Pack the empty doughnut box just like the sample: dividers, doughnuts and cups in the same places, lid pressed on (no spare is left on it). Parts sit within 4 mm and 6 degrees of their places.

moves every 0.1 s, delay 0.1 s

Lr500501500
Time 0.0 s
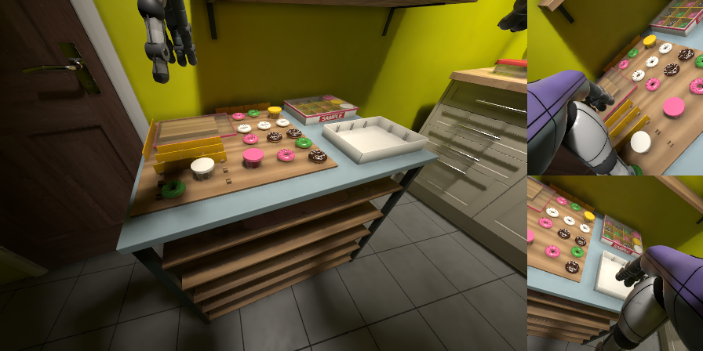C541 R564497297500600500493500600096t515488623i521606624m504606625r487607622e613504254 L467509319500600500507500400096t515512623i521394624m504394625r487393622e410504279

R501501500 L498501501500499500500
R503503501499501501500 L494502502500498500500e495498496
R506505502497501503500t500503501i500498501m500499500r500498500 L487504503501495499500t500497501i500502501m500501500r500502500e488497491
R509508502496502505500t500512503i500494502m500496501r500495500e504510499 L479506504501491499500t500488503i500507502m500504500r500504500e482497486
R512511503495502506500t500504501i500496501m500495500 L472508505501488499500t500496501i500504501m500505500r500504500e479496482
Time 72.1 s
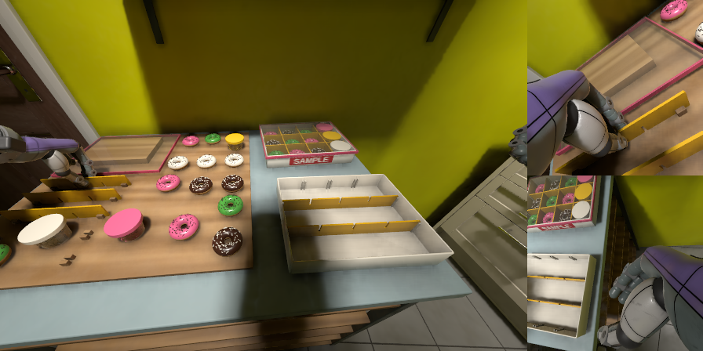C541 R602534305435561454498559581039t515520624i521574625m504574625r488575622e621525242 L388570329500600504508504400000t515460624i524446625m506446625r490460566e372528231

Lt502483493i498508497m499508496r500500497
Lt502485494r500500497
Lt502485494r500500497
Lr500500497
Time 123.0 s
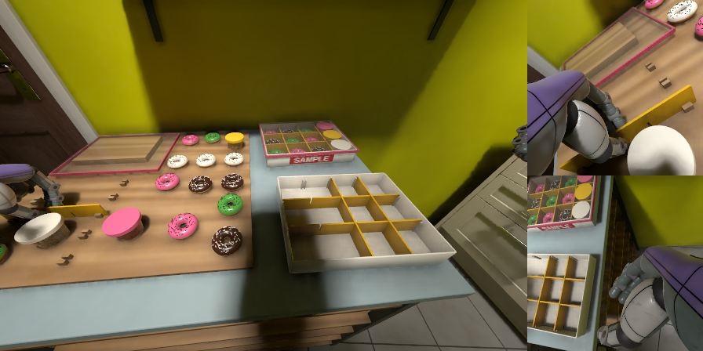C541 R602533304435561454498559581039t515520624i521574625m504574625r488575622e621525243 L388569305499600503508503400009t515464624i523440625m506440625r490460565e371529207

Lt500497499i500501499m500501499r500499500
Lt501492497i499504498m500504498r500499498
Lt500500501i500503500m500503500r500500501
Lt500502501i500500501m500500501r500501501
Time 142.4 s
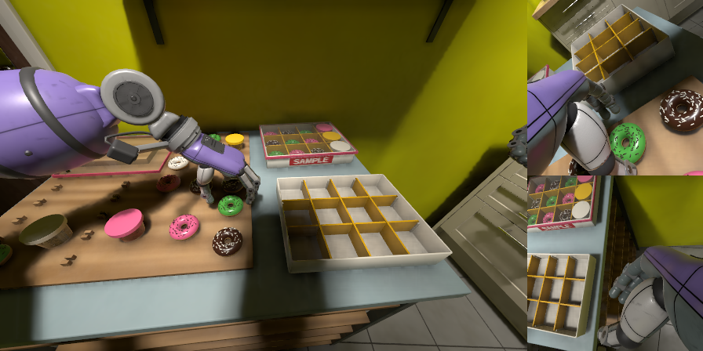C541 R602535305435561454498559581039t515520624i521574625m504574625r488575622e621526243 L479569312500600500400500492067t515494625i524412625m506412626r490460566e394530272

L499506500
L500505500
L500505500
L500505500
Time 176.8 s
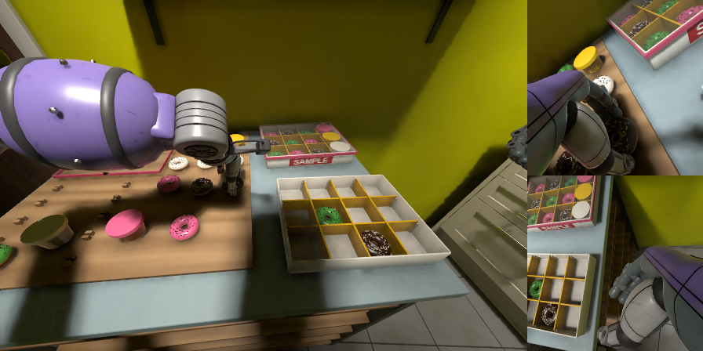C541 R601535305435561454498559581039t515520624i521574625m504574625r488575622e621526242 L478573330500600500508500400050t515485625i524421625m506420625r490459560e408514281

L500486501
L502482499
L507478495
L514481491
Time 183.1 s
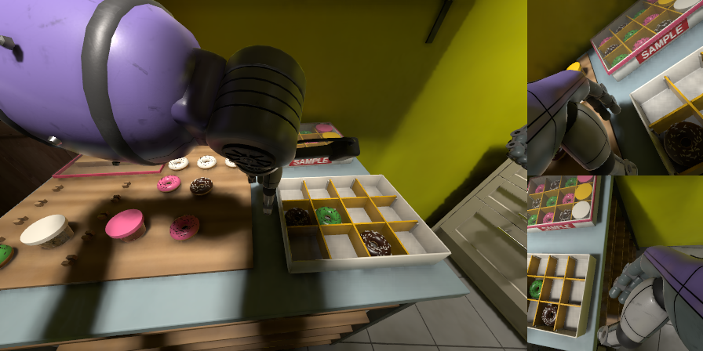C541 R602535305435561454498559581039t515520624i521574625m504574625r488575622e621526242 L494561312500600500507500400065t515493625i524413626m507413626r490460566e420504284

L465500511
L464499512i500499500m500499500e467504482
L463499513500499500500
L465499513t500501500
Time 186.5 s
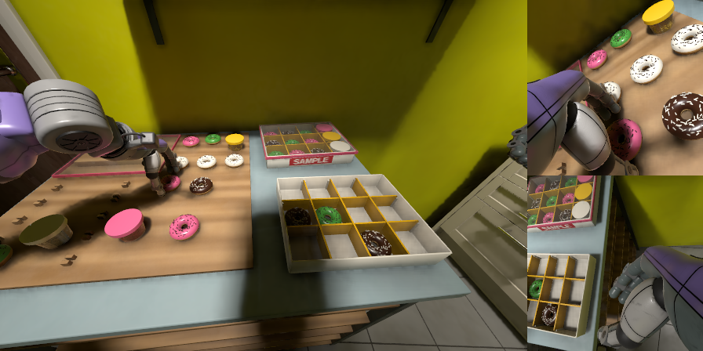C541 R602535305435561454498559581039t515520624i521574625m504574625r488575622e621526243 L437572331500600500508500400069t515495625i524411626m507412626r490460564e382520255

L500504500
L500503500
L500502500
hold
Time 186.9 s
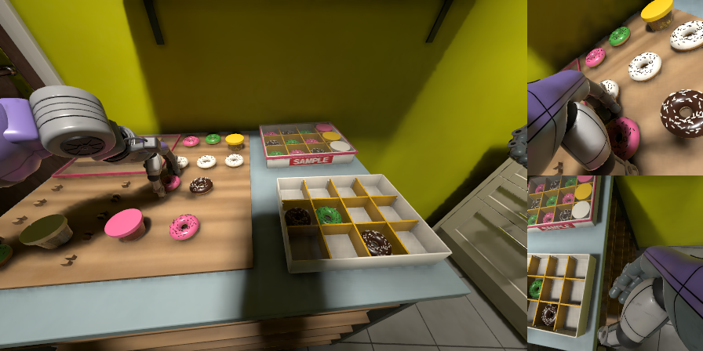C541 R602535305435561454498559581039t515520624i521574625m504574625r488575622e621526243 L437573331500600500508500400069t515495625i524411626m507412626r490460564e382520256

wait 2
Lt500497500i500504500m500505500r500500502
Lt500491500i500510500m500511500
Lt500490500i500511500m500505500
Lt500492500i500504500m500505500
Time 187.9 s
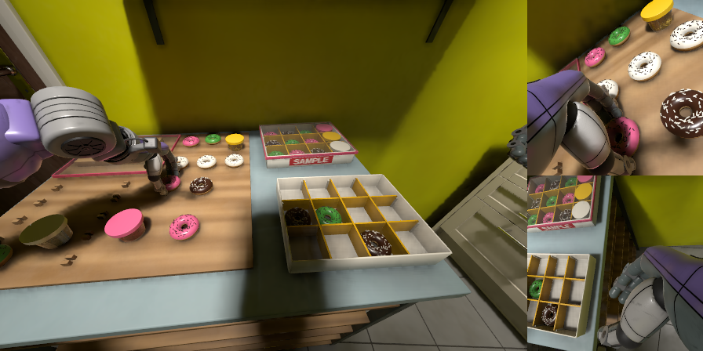C541 R602535305435561454498559581039t515520624i521574625m504574625r488575622e621526243 L437573331500600500508500400051t515488624i524422626m507422625r490460565e382520256

Lt500493500i499503500m500503500r500500497
Li500503500r500500497
Lr500500497
Lr500499498
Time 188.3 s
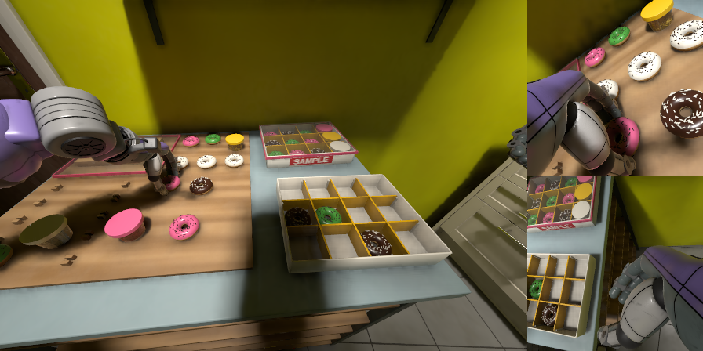C541 R602535305435561454498559581039t515520624i521574625m504574625r488575622e621526243 L437573331500600500508500400050t515487624i524422625m507422626r490460561e382520256

Lr500499498
L500499500
L500496500
L500490499
L501484499
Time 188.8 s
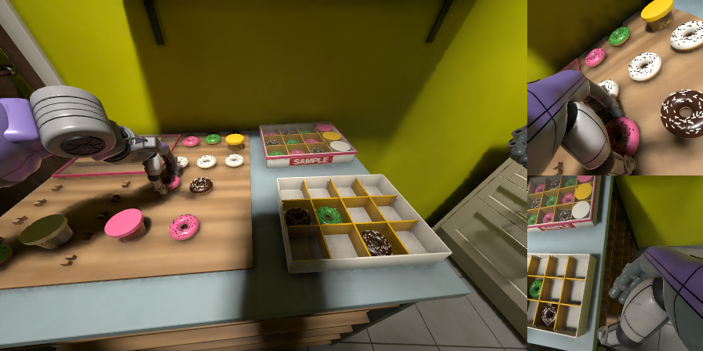C541 R602535305435561454498559581039t515520624i521574625m504574625r488575622e621526243 L437572331500600500508500400050t515487624i524422625m507422626r490459559e382520255

L504480499
L510478499e506487505
L518482498
L526491496
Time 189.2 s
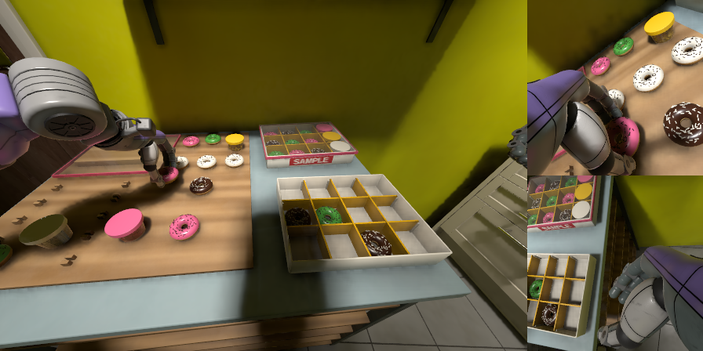C541 R602534305435561454498559581039t515520624i521574625m504574625r488575622e621526243 L440563330500600500508500400050t515487624i524422625m507422626r490459559e384515257

L531497495
L532499496
L533499497500501500500
L532499497
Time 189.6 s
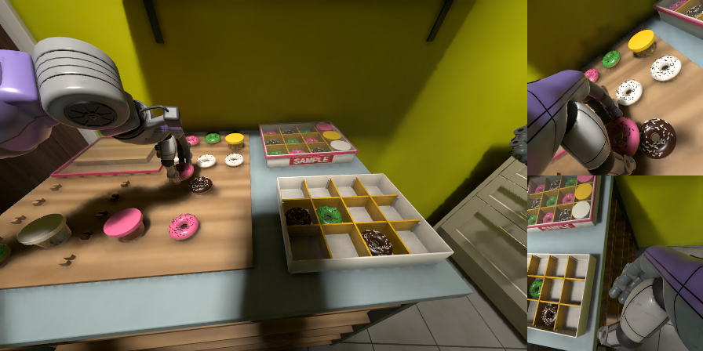C541 R602534305435561454498559581039t515520624i521574625m504574625r488575622e621526243 L453561328500600500508500400050t515487624i524422625m507422626r490459559e390512265

L532500497e520491519
L533500497
L531499497
L531499496
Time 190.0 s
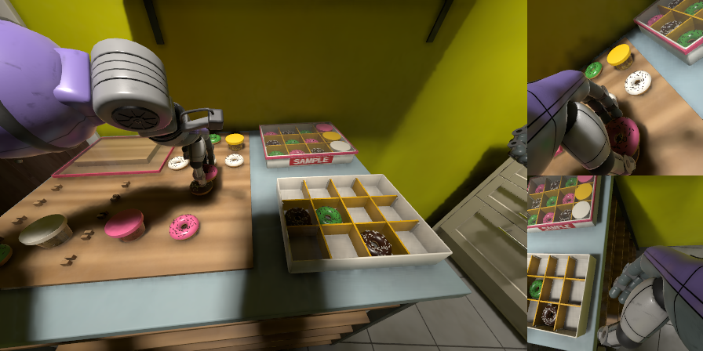C541 R601535305435561454498559581039t515520624i521574625m504574625r488575622e621526243 L467562327500600500508500400050t515487624i524422625m507422626r490459559e399510273

L531498496500501500500t499494499r500499500
L531499495e525492515
L532499495
L531499496
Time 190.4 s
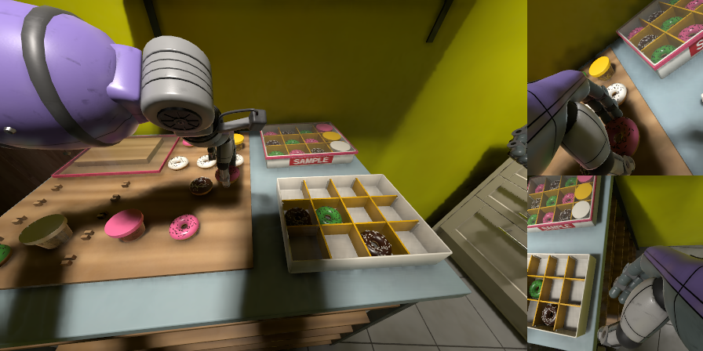C541 R602535305435561454498559581039t515520624i521574625m504574625r488575622e621526243 L480561325500600500507500400050t514487624i524422625m507422626r490458559e410507280

L531500496
L532500495
L532500495e529495511
L531500496500501500500
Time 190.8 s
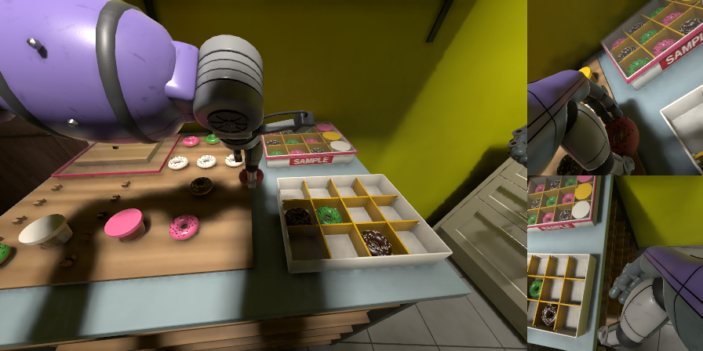C541 R602535305435561454498559581039t515520624i521574625m504574625r488575622e621526243 L494561323500600500507500400050t514487624i524423625m507422626r490458559e422506286

L531500496
L531501495
L528502496t501494500m500504499
L523504497e522498504
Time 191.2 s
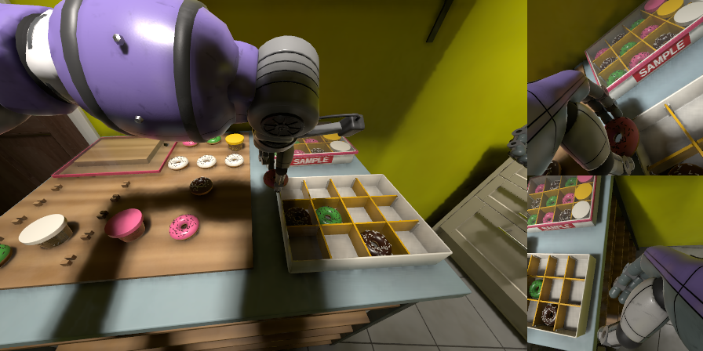C541 R601535305435561454498559581039t515520624i521574625m504574625r488575622e621526243 L507561322500600500506500400050t514487624i524423625m507422626r490458559e434506289

L516505498
L510504499
L505503500
L502501500
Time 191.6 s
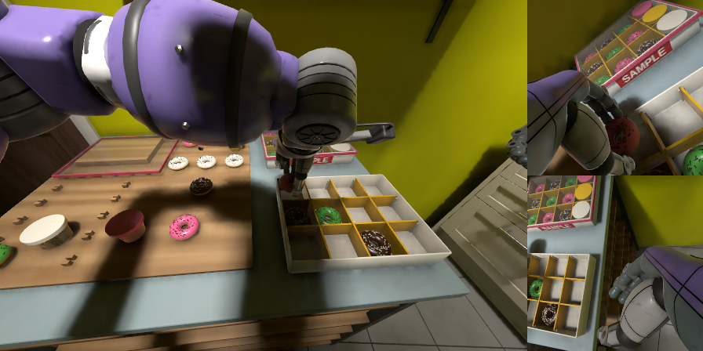C541 R601535305435561454498559581039t515520624i521574625m504574625r488575622e621526243 L513563321500600500506500400050t514487624i524423625m507422625r490458559e439506290

hold
hold
L500501501
L501502501
L501502501
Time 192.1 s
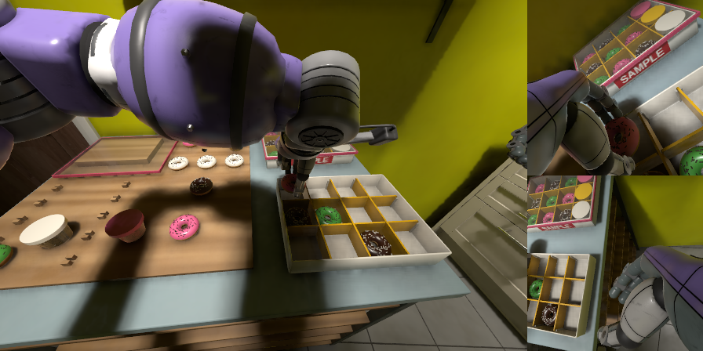C541 R602535305435561454498559581039t515520624i521574625m504574625r488575622e621526243 L513564321500600500506500400050t514487624i524423625m507422625r490458559e440506290

L501502501
L501503501
L501503501
L500502501
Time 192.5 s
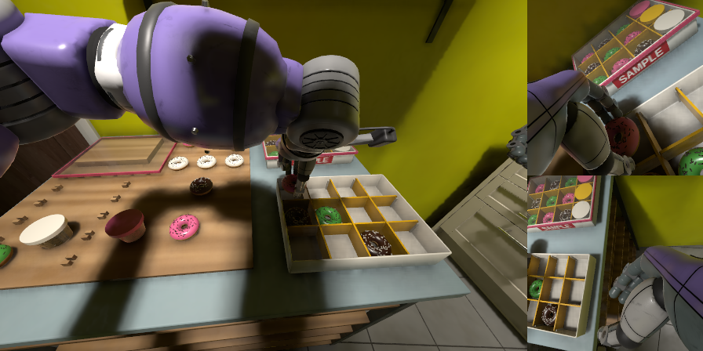C541 R602535305435561454498559581039t515520624i521574625m504574625r488575622e621526243 L514565321500600500506500400050t514487624i524423625m507422625r490458559e440507291

hold
hold
hold
Lt502496500m499503499
Lt502497500i500502500
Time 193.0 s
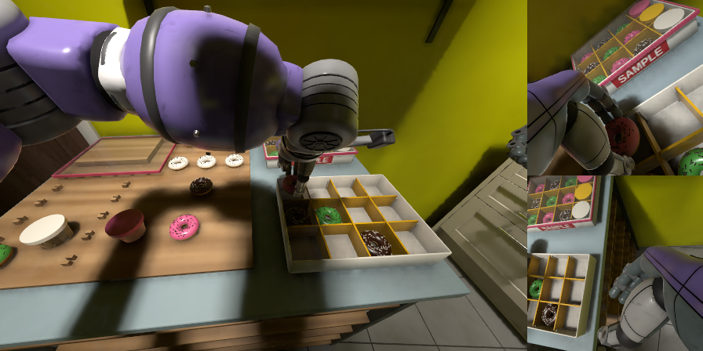C541 R602535305435561454498559581039t515520624i521574625m504574625r488575622e621526243 L514565322500600500506500400050t514487624i524423625m507422625r490458559e440507291

Lt501497500m500502500r500501501
Lt500497500r500501502
Lt499497500m500501500r500501502
Lt499498500r500500502
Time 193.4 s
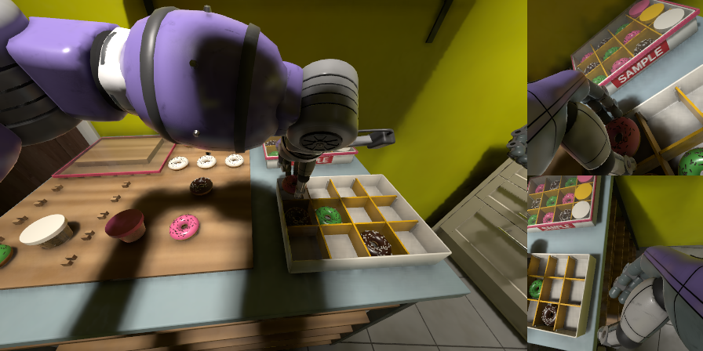C541 R602535305435561454498559581039t515520624i521574625m504574625r488575622e621526243 L514565322500600500506500400051t516488624i524423625m506422626r490459561e440507291

Li500501500r500500501
Lt500499500m500501500r500500499
Lt501500500i500499500m500499500
Lt501501500i500498500m500498500
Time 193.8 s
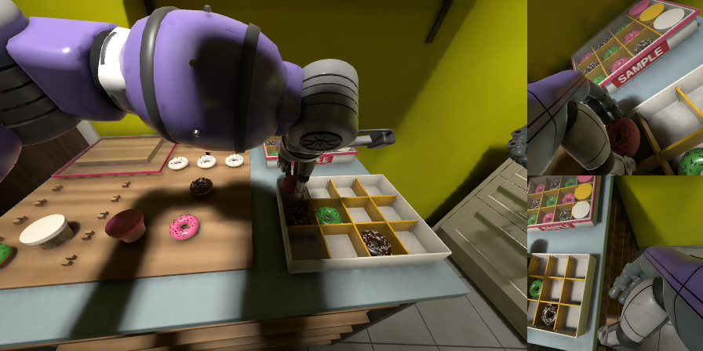C541 R602535305435561454498559581039t515520624i521574625m504574625r488575622e621526243 L514565322500600500506500400051t515489625i524423626m506422626r490459561e440507291

Lt501502500i500497500m500498500
Lt500503500i500497500m500497500
Lt500506500i500493500m500493500r500500502
Lt500503500r500500503
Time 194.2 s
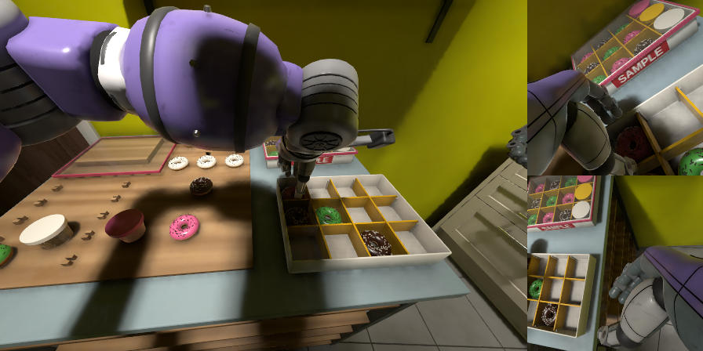C541 R602535305435561454498559581039t515520624i521574625m504574625r488575622e621526243 L514565322500600500506500400057t516491625i524419626m506419626r490459561e440507291

Lt500501500r500501504
hold
Lr500500502
hold
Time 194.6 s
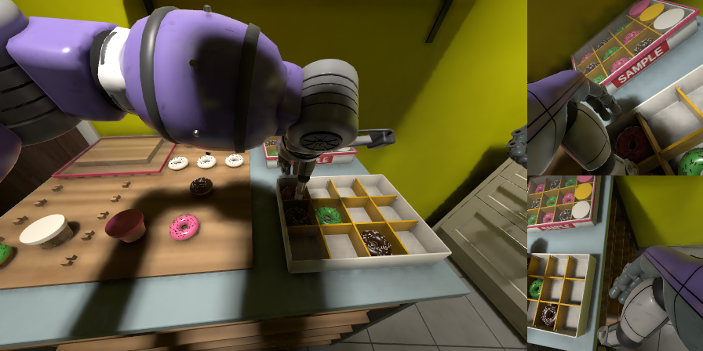C541 R602535305435561454498559581039t515520624i521574625m504574625r488575622e621526243 L514565322500600500506500400064t516493625i524414626m506414626r490460565e440507291

Lr500500501
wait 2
L500500502t500498500i499500500m500501500
L500500505r500500499
L499500508t499500500r500500501
L499500511t499499500i500501500m500501500r500500499
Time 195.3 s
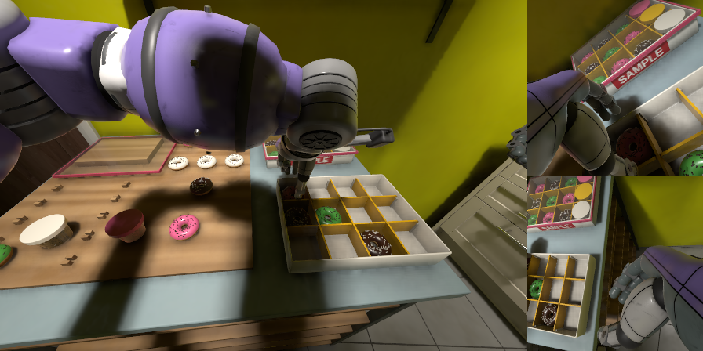C541 R602535305435561454498559581039t515520624i521574625m504574625r488575622e621526243 L514565323500600500506500400063t516492625i523414626m506414626r490460565e440507291

L499500512t500498500i500502500m500502500r500500501
L500500512t500496500i500504500m500505500
L501501510t500496500i500505500
L501504509t500499500i500501500m500501500r500500499
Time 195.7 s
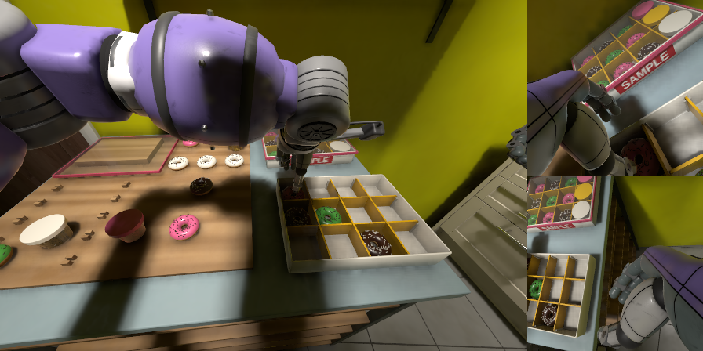C541 R602535305435561454498559581039t515520624i521574625m504574625r488575622e621526243 L513565328500600500506500400057t515489625i523417626m506418626r490460566e440508291

L500508505t500499500i501500500m500501500
L500510502i500501500r500500499
L500509500m500502500
L500507500t500499500r500500499
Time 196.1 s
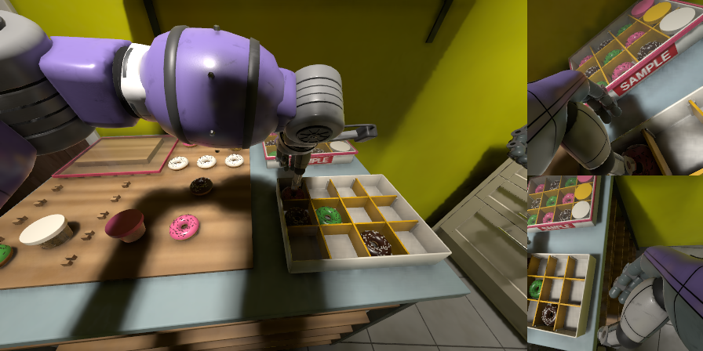C541 R602535305435561454498559581039t515520624i521574625m504574625r488575622e621526243 L514568330500600500506500400054t515488625i524419626m506419626r490460565e441511292

Lm500500499r500500501
Lt500499500
Lm500499500
hold
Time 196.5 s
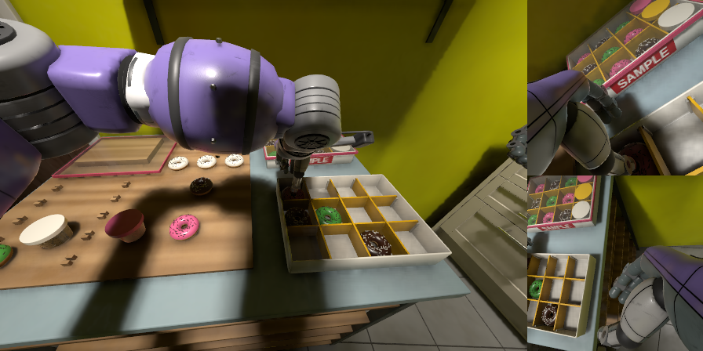C541 R602535305435561454498559581039t515520624i521574625m504574625r488575622e621526243 L513570330500600500506500400053t515487625i523419626m506419625r490460566e441511292

hold
L500501500
L500502500
L501503500
L501503500
L501503500
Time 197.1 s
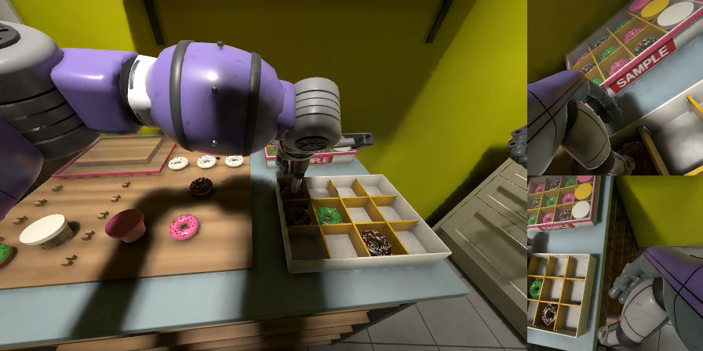C541 R602535305435561454498559581039t515520624i521574625m504574625r488575622e621526243 L514571330500600500506500400053t515487625i523419626m506419625r490460566e441512292

L500503500
L499503500
L498503500
L498503500e498498500
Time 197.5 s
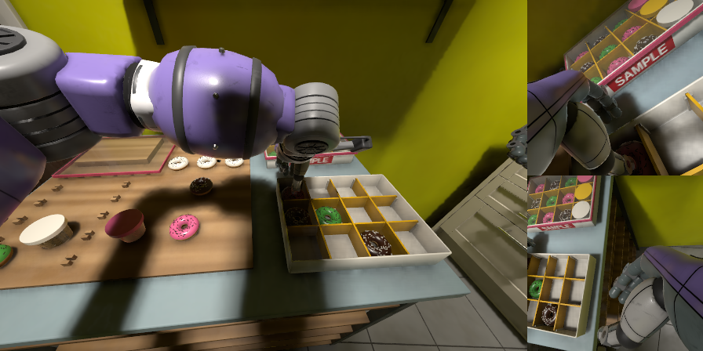C541 R602535305435561454498559581039t515520624i521574625m504574625r488575622e621526243 L513572330500600500506500400053t515487625i523419626m506419625r490460566e441513292

L498502499
L498501499
L498501499
hold
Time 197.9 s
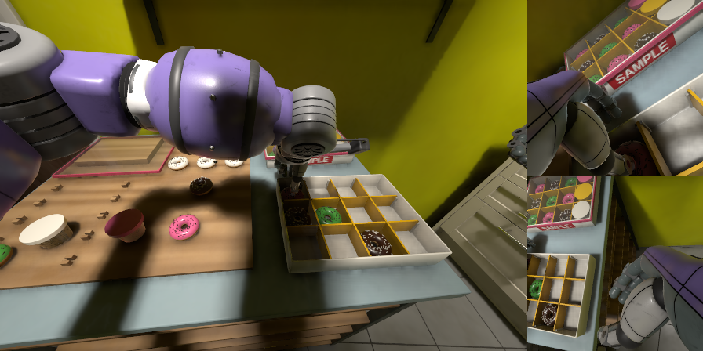C541 R602535305435561454498559581039t515520624i521574625m504574625r488575622e621526243 L513572330500600500506500400053t515487625i523419626m506419625r490460566e440512292

hold
L500501500
Lt499500500
L500500500
L500497500
L500491500
L500482500
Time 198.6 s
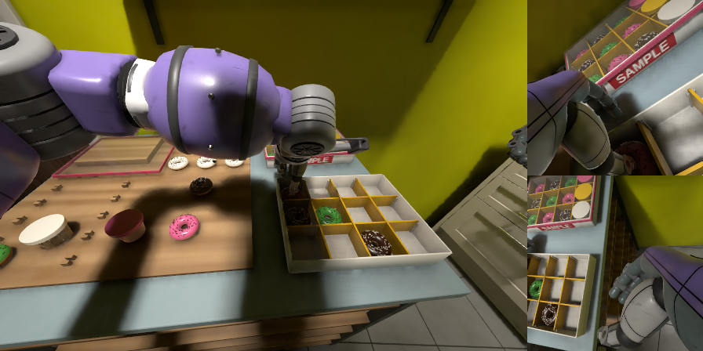C541 R602535305435561454498559581039t515520624i521574625m504574625r488575622e621526243 L513571329500600500506500400053t515487625i523419626m506419625r490460566e440511292

L499476499500501500500t500501500
L495478500500505500500
L490483500500510499500i500499500m500499500
L485491500500514499500e473497494
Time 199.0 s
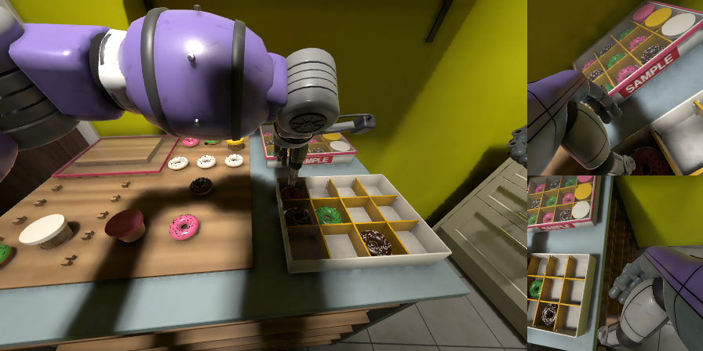C541 R602535305435561454498559581039t515520624i521574625m504574625r488575622e621526243 L510562329500600500498500400053t515487624i523419626m506419625r490460566e435508290

Re500499500 L482495500500515500500t500501500
L481499500500516500500i500499500m500499500
L482501500499516500500t500502500i500498500m500499500e471506492
L482498500500516500500
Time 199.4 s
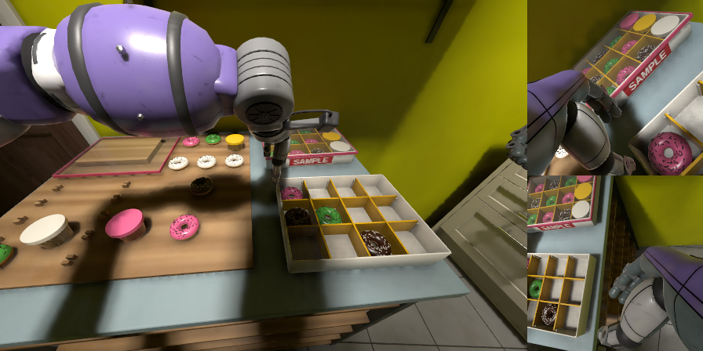C541 R602535305435561454498559581039t515520624i521574625m504574625r488575622e621526242 L503561329500600500476500403055t514488624i523418626m506418625r490460566e423509287

L481499500500516500500m500498500
L481500500500516500500m500499500
L481500500500516500500t501502500i500499500m500498500
L481499500500517500500
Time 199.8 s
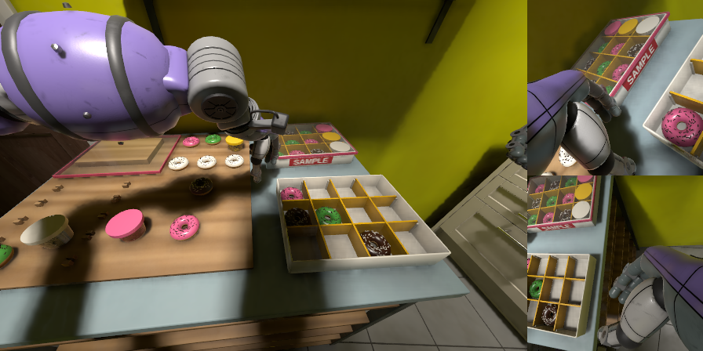C541 R602535305435561454498559581039t515520624i521574625m504574625r488575622e621526242 L495561329500600500454500411058t515489624i523417626m506416625r490460566e412512283

L480499500499517500500i500498500e477506488
L480500500499516500500t500501500
L481501499500516500500t500502500m500499500
L482501499500516500500
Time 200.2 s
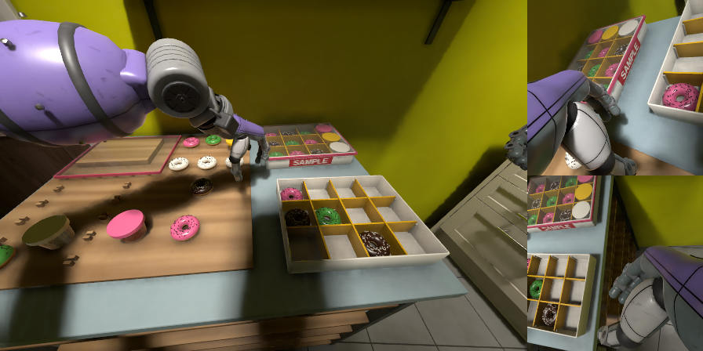C541 R601536305435561454498559581039t515520624i521574625m504574625r488575622e621526242 L487562329500600500434500425061t515491625i523415626m506415625r490460566e403516278

L481499499500516500500i500499500m500498500
L481499500500516500500
L482500500500516500500t500501500i500498500
L483500500499516500500m500499500
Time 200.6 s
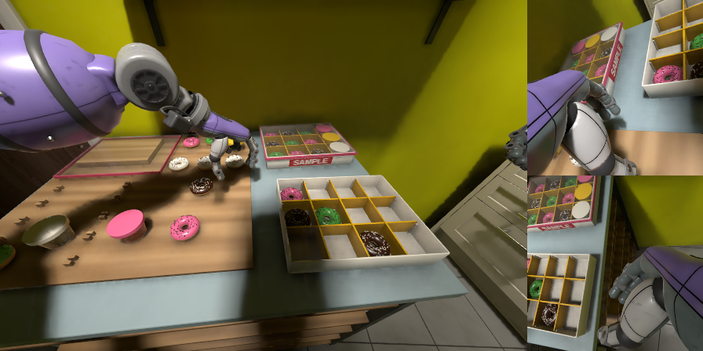C541 R602536305435561454498559581039t515520624i521574625m504574625r488575622e621526242 L479561329500600500418500443064t515492625i523414626m506414625r490460566e397520274

L482499499499516500500t500502500m500499500
L482499499500517500500i500499500m500499500
L481500500500517500500t500502500i500499500m500498500e495504496
L482500500500516500500i500499500
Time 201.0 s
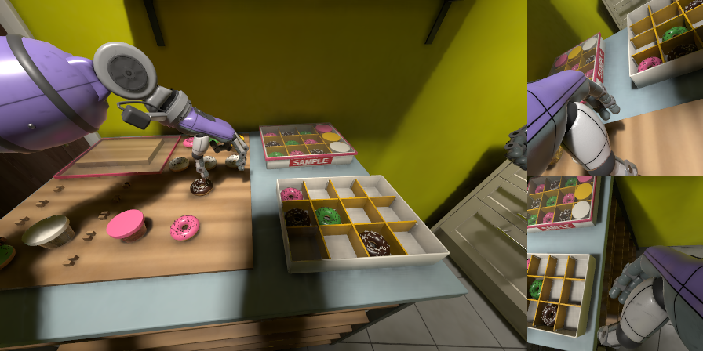C541 R602536305435561454498559581039t515520624i521574625m504574625r488575622e621526242 L471561329500600500406500465067t515494625i523412626m506412625r490460566e395523272

L482499499500516501500i500498500
L482500500500516501500t500501500
L483502500500515500500i500499500
L483507500500511500500
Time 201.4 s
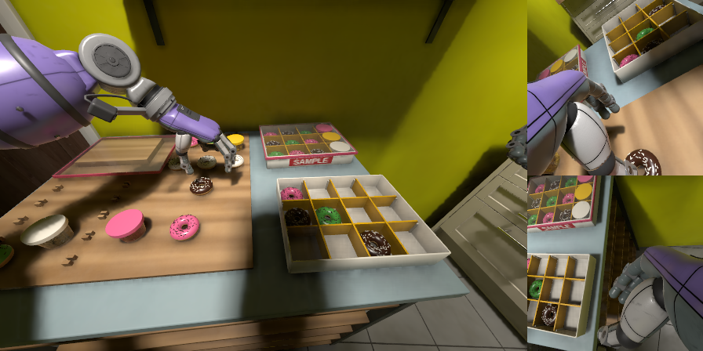C541 R602535305435561454498559581039t515520624i521574625m504574625r488575622e621526242 L464561328500600500401500487069t515495625i524411626m506411625r490460566e394525272

L482512500499506501500
L487512500
L493509500500500500500
L498505500
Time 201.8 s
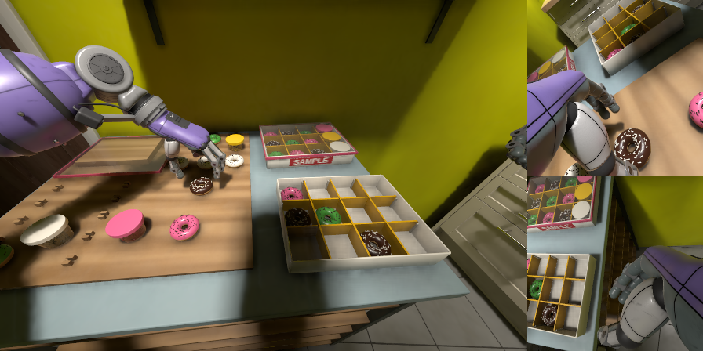C541 R602535305435561454498559581039t515520624i521574625m504574625r488575622e621526242 L458565328500600499400500492070t515495625i524411626m506411625r490460566e393528271

hold
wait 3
L500501501
L500503501
L500505500
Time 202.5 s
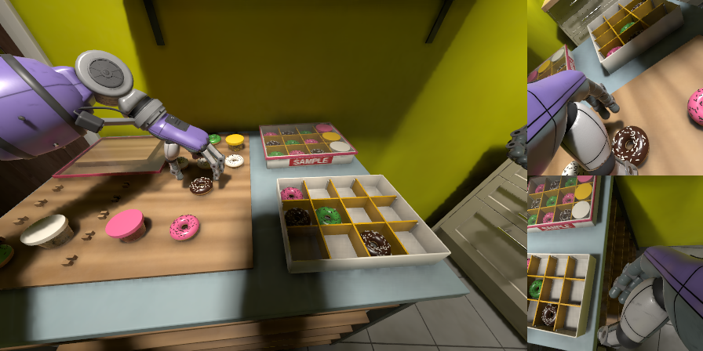C541 R602535305435561454498559581039t515520624i521574625m504574625r488575622e621526243 L458566328500600500400500492070t515495625i524411626m506411625r490460566e393528271

L499506500i500501500
L499506500
L500506500
L500505499
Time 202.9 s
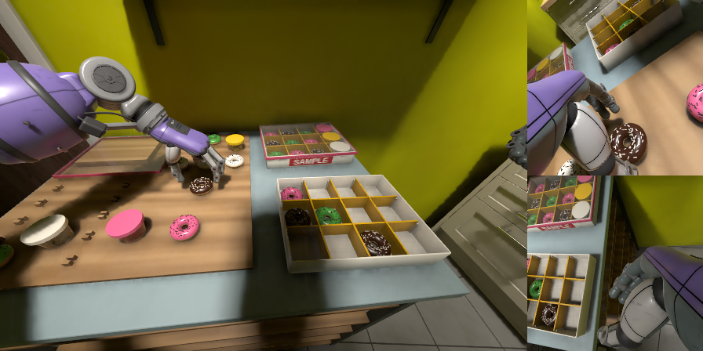C541 R602535305435561454498559581039t515520624i521574625m504574625r488575622e621526242 L458568328500600499400500492069t515495625i523411626m506411625r490460566e392529270

L499505500
L499505500
L500506500
L501506500
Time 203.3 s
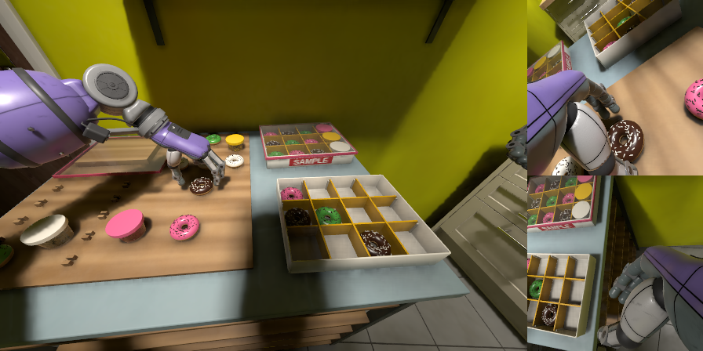C541 R602535305435561454498559581039t515520624i521574625m504574625r488575622e621526242 L458571328500600499400500492069t515495625i523412626m506411625r490460566e392530270

L501506501e500499500
L500505501
L500504500
L500503499
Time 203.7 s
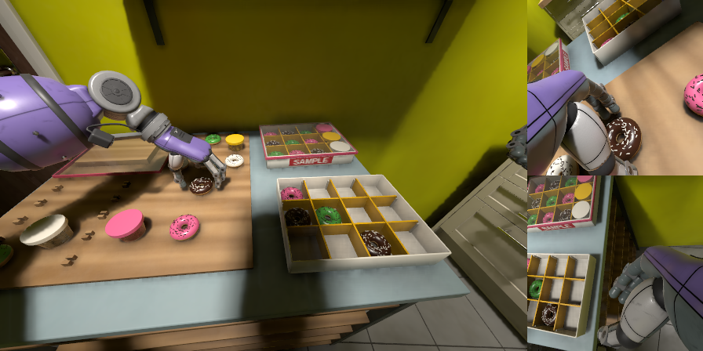C541 R602535305435561454498559581039t515520624i521574625m504574625r488575622e621526243 L458573328500600499400500492069t515495625i523412626m506411625r490460566e392530270

L500503499
hold
hold
hold
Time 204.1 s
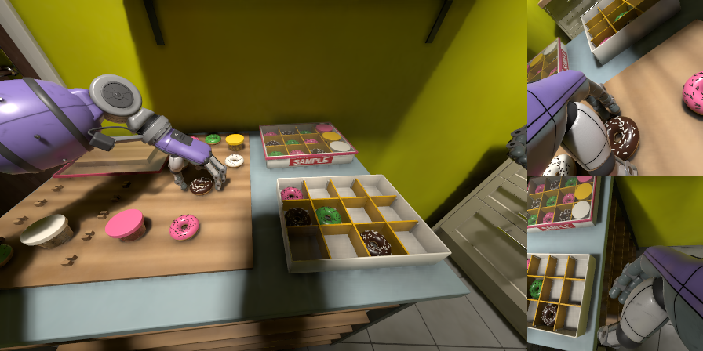C541 R602535305435561454498559581039t515520624i521574625m504574625r488575622e621526243 L458574328500600500400500492069t515495625i523412626m506411625r490460566e392531270

Lt500495500i500505500m500506500
Lt500489500i500510500m500511500
Lt500498500i500501500m500503500
Lt500495500i500502500m500502500r500500499
Lt500499500i500502500m500502500r500499500
